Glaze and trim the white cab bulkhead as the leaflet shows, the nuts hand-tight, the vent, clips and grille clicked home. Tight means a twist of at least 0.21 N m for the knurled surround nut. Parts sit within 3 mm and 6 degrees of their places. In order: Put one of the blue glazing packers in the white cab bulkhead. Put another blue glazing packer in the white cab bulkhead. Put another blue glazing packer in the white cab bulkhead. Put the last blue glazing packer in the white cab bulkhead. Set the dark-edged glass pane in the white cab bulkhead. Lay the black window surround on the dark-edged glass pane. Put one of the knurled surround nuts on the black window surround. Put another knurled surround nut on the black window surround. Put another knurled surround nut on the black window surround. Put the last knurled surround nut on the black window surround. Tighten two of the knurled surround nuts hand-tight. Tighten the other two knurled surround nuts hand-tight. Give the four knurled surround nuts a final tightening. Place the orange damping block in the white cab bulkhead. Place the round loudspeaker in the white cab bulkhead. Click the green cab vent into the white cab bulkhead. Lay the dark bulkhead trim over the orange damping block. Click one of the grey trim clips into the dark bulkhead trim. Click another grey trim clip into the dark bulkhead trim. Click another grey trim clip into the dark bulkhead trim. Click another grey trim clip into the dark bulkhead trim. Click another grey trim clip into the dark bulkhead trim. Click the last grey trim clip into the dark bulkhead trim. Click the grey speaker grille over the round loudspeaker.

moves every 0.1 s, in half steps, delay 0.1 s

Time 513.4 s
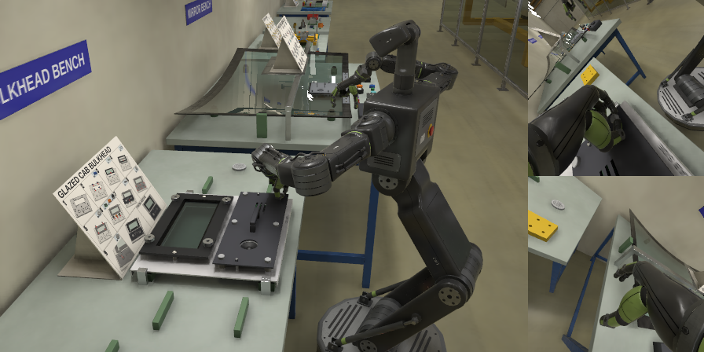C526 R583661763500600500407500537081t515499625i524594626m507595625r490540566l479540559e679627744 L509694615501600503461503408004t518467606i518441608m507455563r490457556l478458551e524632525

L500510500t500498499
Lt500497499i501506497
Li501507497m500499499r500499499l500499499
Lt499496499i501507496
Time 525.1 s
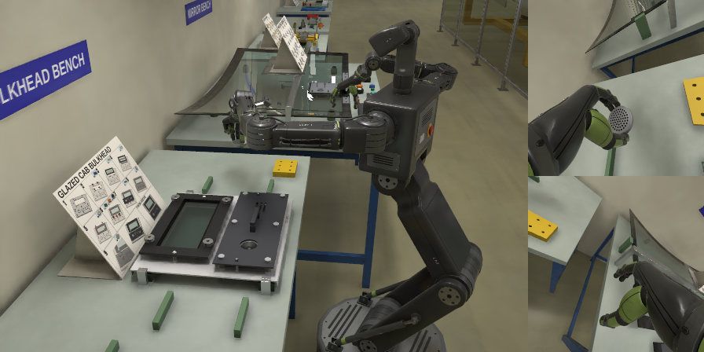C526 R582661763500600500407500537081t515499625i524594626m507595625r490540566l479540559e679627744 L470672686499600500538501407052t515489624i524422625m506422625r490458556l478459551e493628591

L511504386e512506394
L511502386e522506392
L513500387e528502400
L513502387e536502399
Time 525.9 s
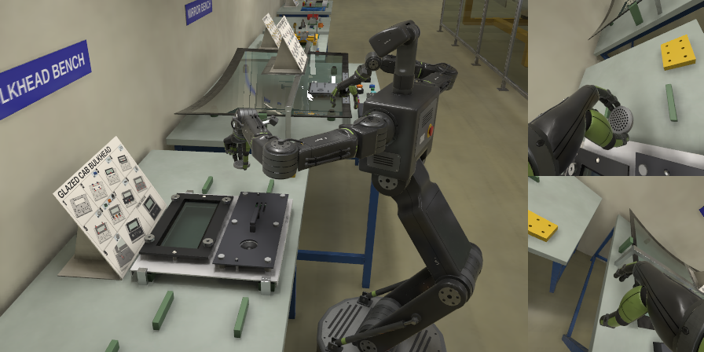C526 R582661763500600500407500537081t515499625i524594626m507595625r490540566l479540559e679627744 L475673638499600501538501407052t515489624i524422625m506422625r490458556l478459551e506629545

L509498389t502484499i499508499r500499500
L510496387
L513498387
L513500390
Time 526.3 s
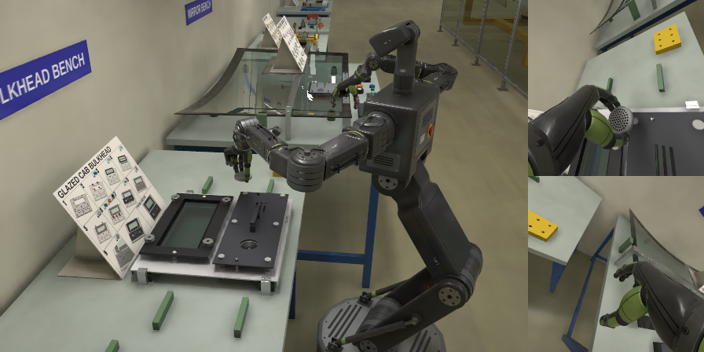C526 R582661763500600500407500537081t515499625i524594626m507595625r490540566l479540559e679627744 L477673613499600500538501407052t516489625i524422625m506422625r490457556l478459551e521629527

L509500392
L507500390
L507498390e572500465
L508496386e570504471
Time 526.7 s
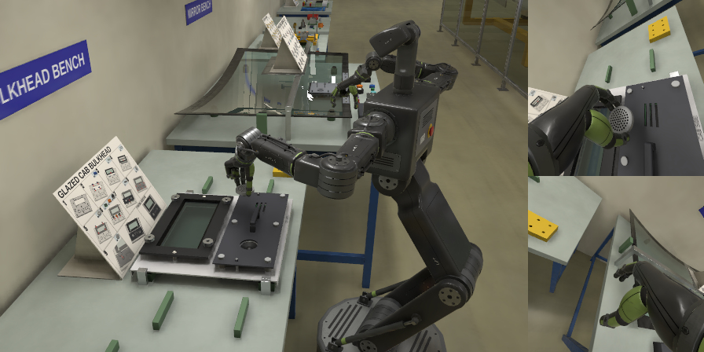C526 R583661763500600500407500537081t515499625i524594626m507595625r490540566l479540559e679627744 L479673589499600500538501407052t516489625i523422625m506422625r490457556l478459551e539628516

L509496389e565506477
L510498393e558506484
L511500396e550508488
L511504396t500484498
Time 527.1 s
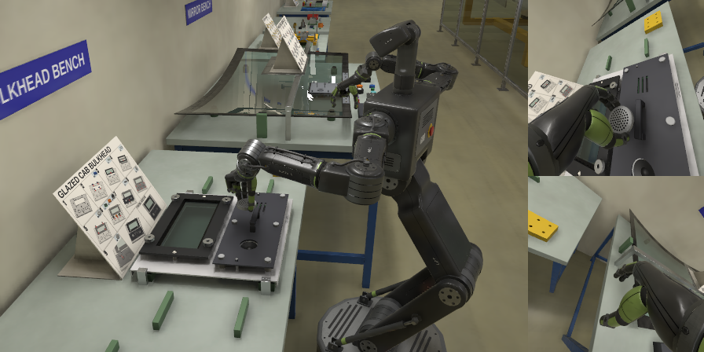C526 R583661763500600500407500537081t515499625i524594626m507595625r490540566l479540559e679627744 L481673565499600501538501407052t516489625i523422625m506422625r490457556l478459551e554630511

L512514397
L511540414
L507564440
L502562470
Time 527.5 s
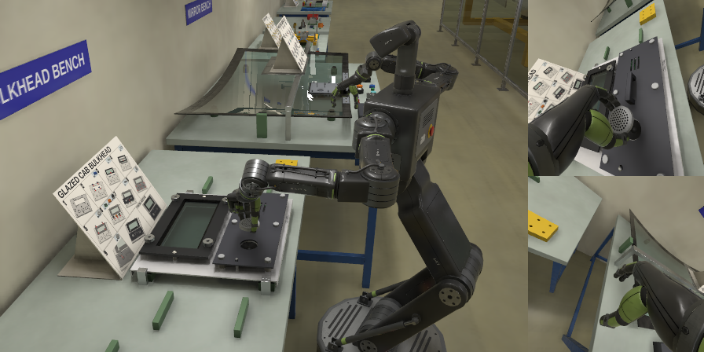C526 R583661763500600500407499537081t515499625i524594626m507595625r490540566l479540559e679627744 L484679544500600501538501407052t515489624i523422625m506422625r490457556l478459551e562631509

L498546493
L497522503
hold
L500498503
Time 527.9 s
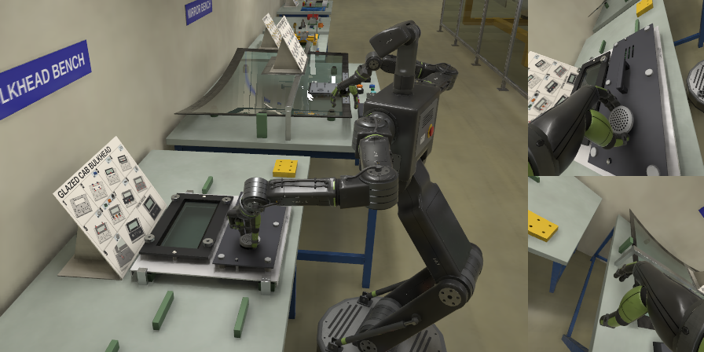C526 R583661763500600500407500537081t515499625i524594626m507595625r490540566l479540559e679627744 L484688542500600500538500407052t515489624i523422625m506422625r490457556l478459551e563632509

hold
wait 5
L499500504
hold
hold
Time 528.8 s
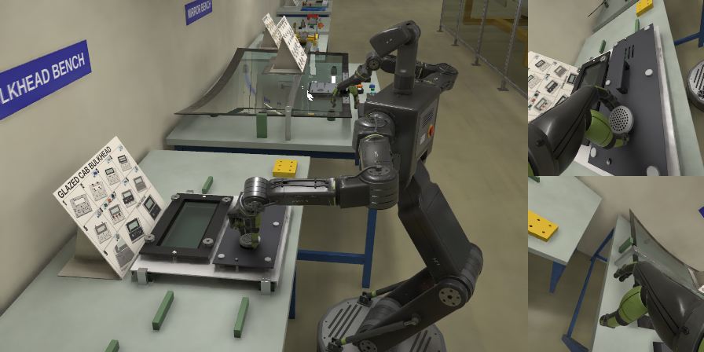C526 R583661763500600500407500537081t515499625i524594626m507595625r490540566l479540559e679627744 L484688542500600500538500407052t515489624i523422625m506422625r490457556l478459551e563632509

hold
L497498503
L496498505
L495500506
L493500505
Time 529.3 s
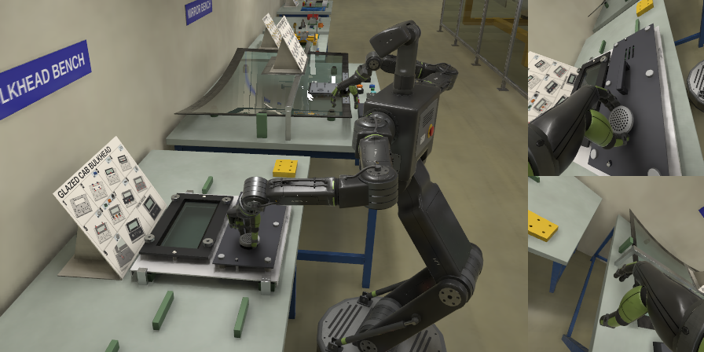C526 R583661763500600500407500537081t515499625i524594626m507595625r490540566l479540559e679627744 L483688543500600500538500407052t515489624i523422625m506422625r490457556l478459551e562632509

L496502505t499485499m500508498
L499504504
L500508503
L500508500t501484498
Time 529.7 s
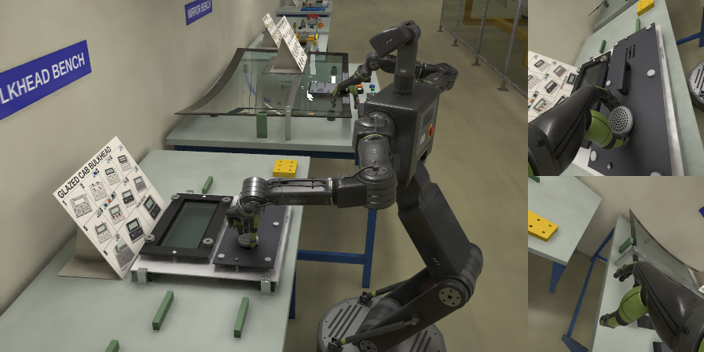C526 R583661763500600500407500537081t515499625i524594626m507595625r490540566l479540559e679627744 L482688544500600500538500407052t514489625i523422625m506422625r490457556l478459551e561632509

L500506500
L499504502
L500502503
hold
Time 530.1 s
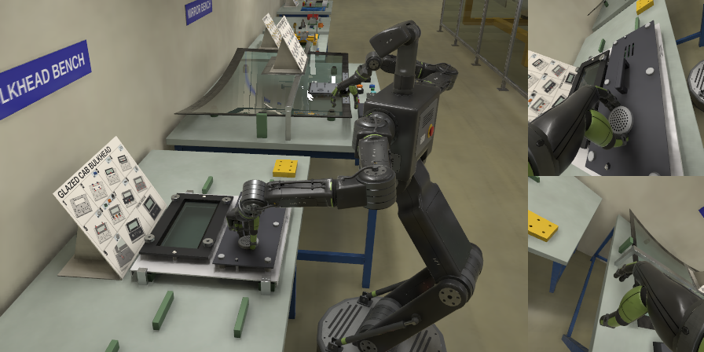C526 R583661763500600500407500537081t515499625i524594626m507595625r490540566l479540559e679627744 L483690544500600500538500407052t514489624i523422625m506422625r490457556l478459551e561632509

L499500502
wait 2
Lt501492500i500504500m500504499
Lt500499500i500500501m500500501
Lt500502500i500498500m500498500
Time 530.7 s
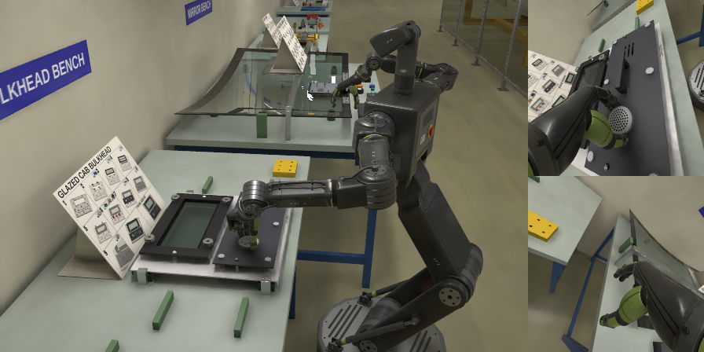C526 R583661763500600500407500537081t515499625i524594626m507595625r490540566l479540559e679627744 L483690544500600500538500407052t514490624i524422625m506422625r490457556l478459551e561632509

Lt500504500i500496500m500496500
L500500503t500507499i500490499m500489499r500501502l500501501
Lt500506500m500488500r500500504l500502505
Lt500501500i500495500r500501504
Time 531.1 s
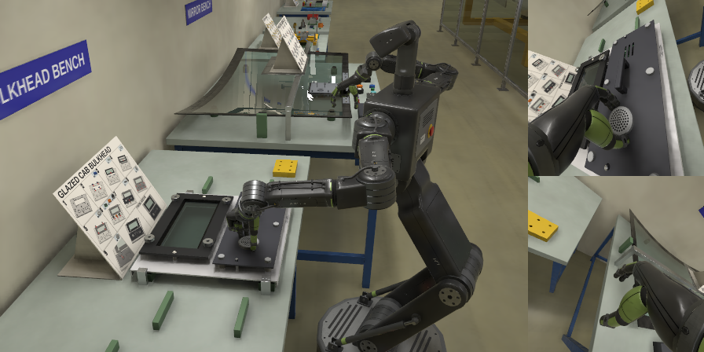C526 R583661763500600500407500537081t515499625i524594626m507595625r490540566l479540559e679627744 L482690544500600500538500407062t514494624i524417626m506417625r490457557l478459551e561632509

Lm500498500
Lm500501500r500503504l501500502
Lr500502505
L500494500t501499500m500502500l500500502
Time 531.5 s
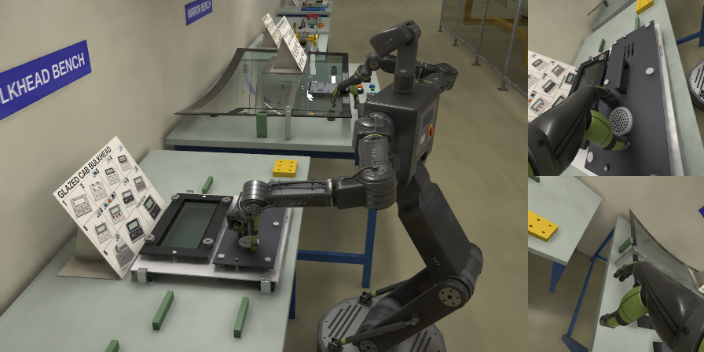C526 R583661763500600500407500537081t515499625i524594626m507595625r490540566l479540559e679627744 L483690544500600500538500407070t514496624i524412626m506410625r490459561l478461556e561632509

L500484500l500500502
L499478502r500500501
L499480502l500500502
L499486502
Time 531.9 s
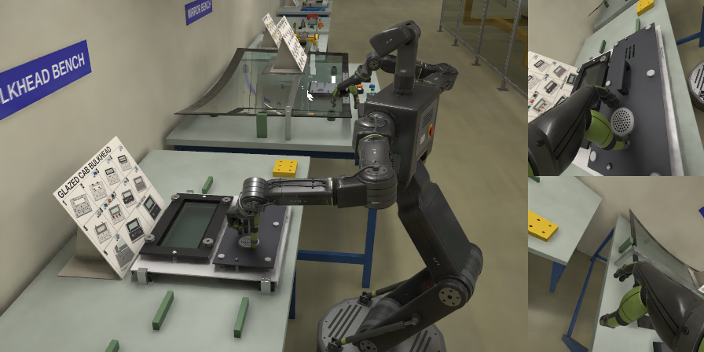C526 R583661763500600500407500537081t515499625i524594626m507595625r490540566l479540559e679627744 L483688544500600500538500407068t515495624i524412626m506412625r490460565l478461558e561632509

L500492500
hold
Ll501500500
L499500502
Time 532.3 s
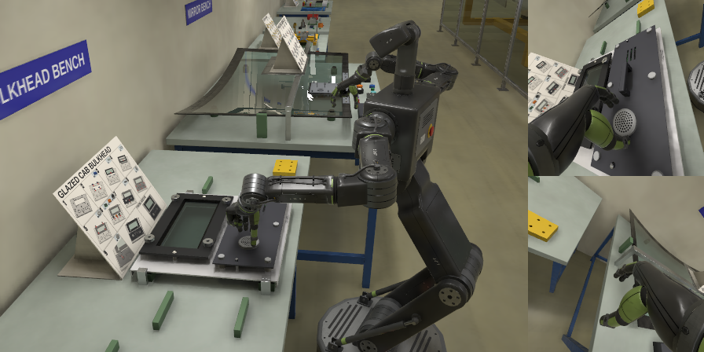C526 R583661763500600500407500537081t515499625i524594626m507595625r490540566l479540559e679627744 L483686544500600500538500407068t515495624i524412626m506412625r490460566l478461560e562631509

Lt500487500i500511500m500512500
L499498502
Lt500488500i500511500m500512500
Lt500490500i500512500m500512500
L499500502t500491500i500512500m500511500
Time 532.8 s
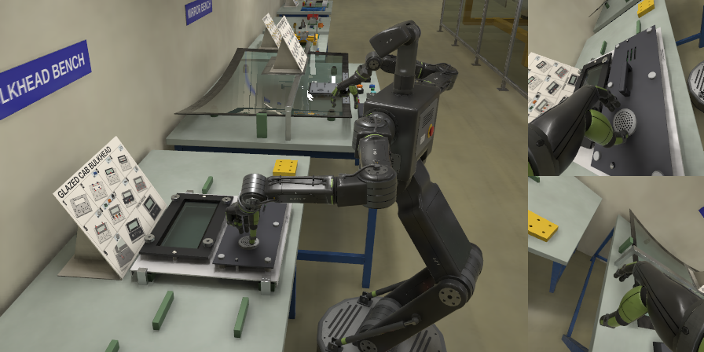C526 R583661763500600500407500537081t515499625i524594626m507595625r490540566l479540559e679627744 L482686544500600500538500407045t515483624i524423626m506424625r490460566l479461560e561631509

L499504502t500491500i500506500m500505500
L499506502t500497500i500504500m500503500
L499506502m500501500
L500506503t500496499i499505499m500504499l500500499
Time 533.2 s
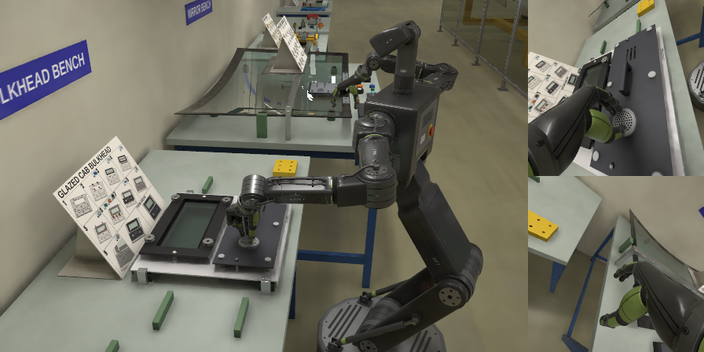C526 R583661763500600500407500537081t515499625i524594626m507595625r490540566l479540559e679627744 L482687544500600500538500407025t515473624i524433626m506433625r490460566l479461560e561631509

L502504501t499500500i500501500m500501500l500501500
L502504501t500499500i500499500l500500501
L499504502l500500501
L499504502
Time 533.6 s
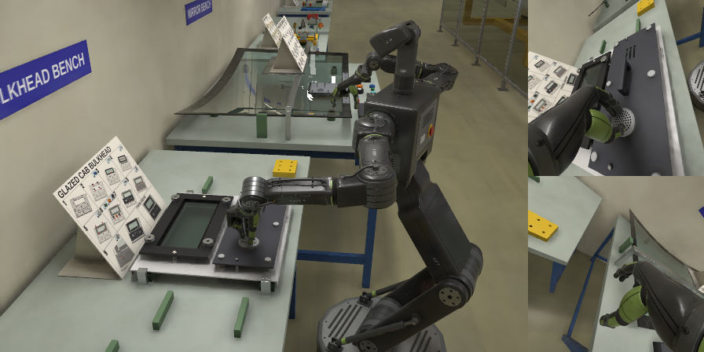C526 R583661763500600500407500537081t515499625i524594626m507595625r490540566l479540559e679627744 L482688544500600500538500407021t515472624i523436625m506435625r490460566l479461560e561632509

hold
hold
L500500500t500513500i500485500m500488500
L500494500t500529500i501474500m500477500
L500486500t500544497i501456496m500472501
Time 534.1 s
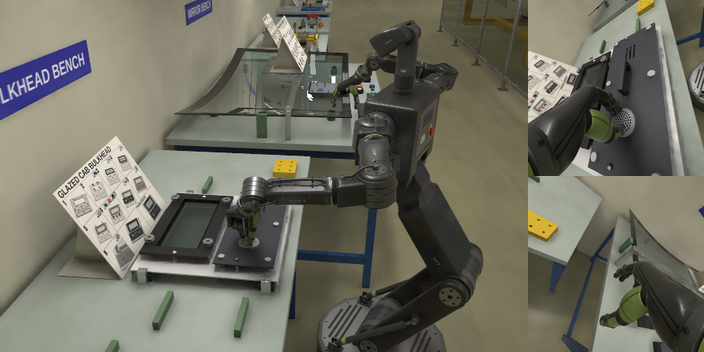C526 R583661763500600500407500537081t515499625i524594626m507595625r490540566l479540559e679627744 L482688544500600500538500407027t515474624i524432626m506432625r490460566l479461560e561631509

L502478501t501528498i500472498m500470500
L502462501t500514498i499489499e503504500
L499444502t500501500i499500501
L499422502
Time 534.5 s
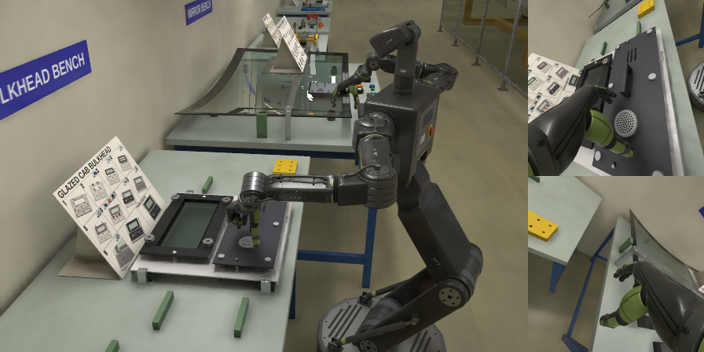C526 R583661763500600500407500537081t515499625i524594626m507595625r490540566l479540559e679627744 L483683544500600500538500407096t516513623i524393624m506396626r490460566l479461560e562632509

L499410507500502500500
L502418523500510500500
L504438535500518500500
L505460541500526497500
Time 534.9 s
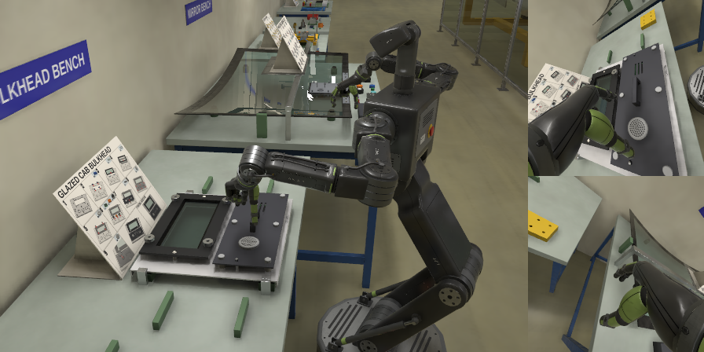C526 R583661763500600500407500537081t515499625i524594626m507595625r490540566l479540559e679627744 L483666546499600500535501406096t515513623i523396625m506394626r490460566l479461560e560630509

L505478541500532497500
L503488542500536500500
L505492544500534500500
L505496541500530500500
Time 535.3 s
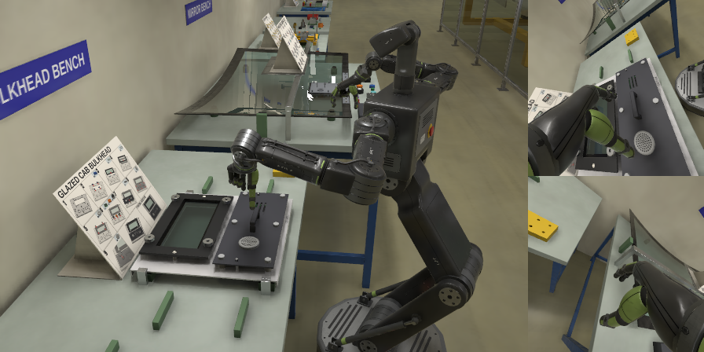C526 R583661763500600500407500537081t515499625i524594626m507595625r490540566l479540559e679627744 L484660555500600500512500401096t515513623i523396625m506394626r490460566l479461560e553629511

L505500531500524500500
L503500518500514500500
hold
hold
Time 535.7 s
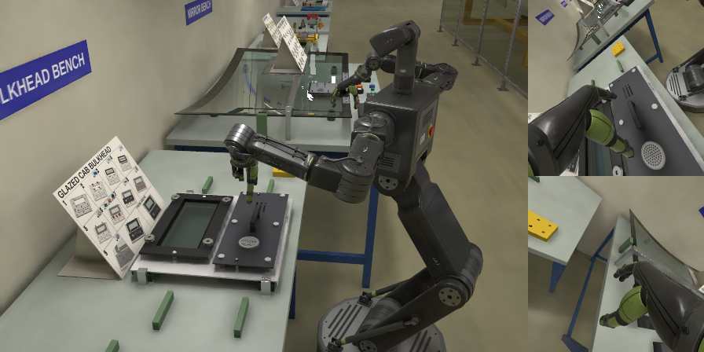C526 R582661763500600500407500537081t515499625i524594626m507595625r490540566l479540559e679627744 L485660561500600500495500400096t515513623i523396625m506394626r490460566l479461560e547629512

hold
L500500500
hold
hold
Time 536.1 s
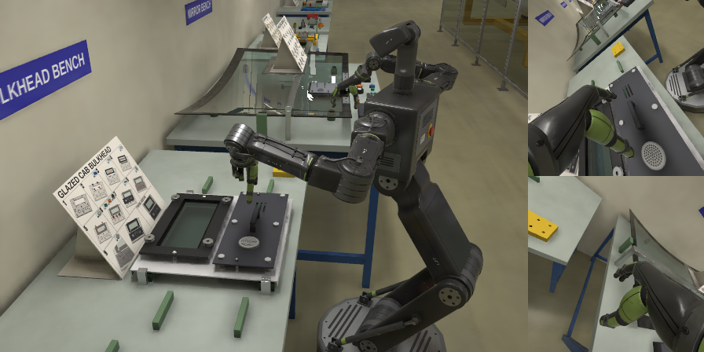C526 R583661763500600500407500537081t515499625i524594626m507595625r490540566l479540559e679627744 L485660561500600500495500400096t515513623i523396625m506394626r490460566l479461560e547629512

hold
hold
hold
hold
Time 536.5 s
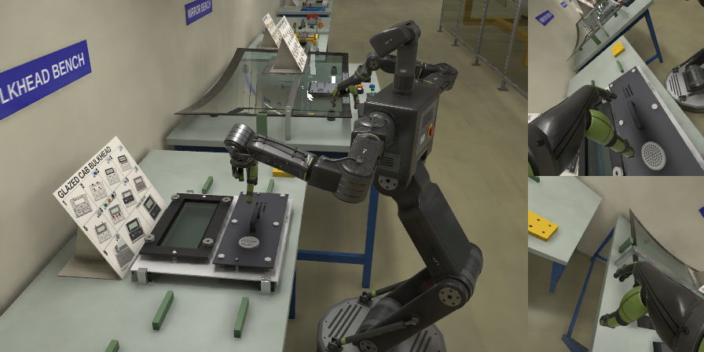C526 R583661763500600500407500537081t515499625i524594626m507595625r490540566l479540559e679627744 L485660561500600500495500400096t515513623i523396625m506394626r490460566l479461560e547629512

done
